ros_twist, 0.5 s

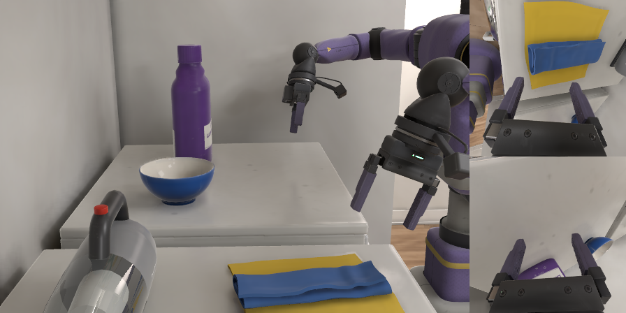R 347 -225 96, 16 45 -88, -4 89 45, 68. L 296 399 115, 37 5 -93, 93 6 37, 68. Camera 488 1072 381, 1 -96 -27, -100 0 -2

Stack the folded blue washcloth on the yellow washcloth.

finished: true
